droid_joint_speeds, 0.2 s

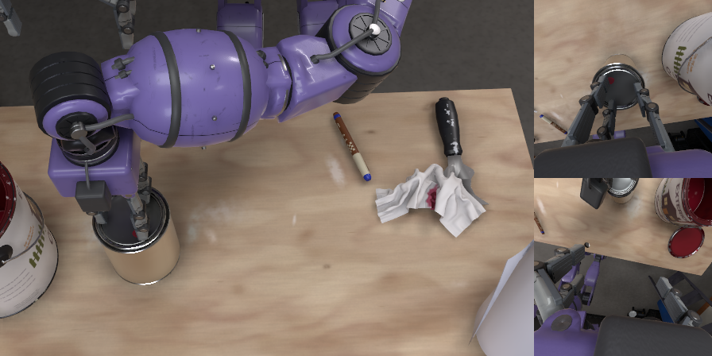R joints 51 119 15 120 -50 103 -133, 391 -290 1154, 0 0 -100, 0 -100 0, 128. L joints 124 9 -54 59 76 -108 74, 570 -249 1005, 0 0 -100, 0 -100 0, 42. Torso joints 358. Camera 965 -70 1776, -49 2 -87, 4 100 0

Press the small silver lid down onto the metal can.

[0.00, 0.01, 0.00, -0.01, 0.00, 0.00, -0.01, 0.00, 0.03, 0.02, -0.12, -0.02, 0.10, 0.09, 0.00, 0.67, -0.005]
